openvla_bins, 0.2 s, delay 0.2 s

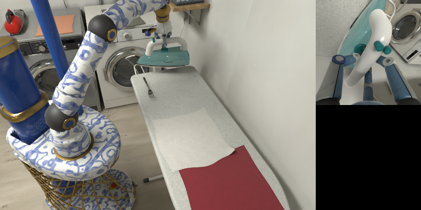R 30 -324 1123, 5 48 88, -12 -87 48, 4, tips 0 -19 145, 5 2 144, -5 2 144. Camera 1578, 0 -73 -69

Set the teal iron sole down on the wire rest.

119 121 147 129 119 120 43 128 128 128 128 128 128 128 128 128
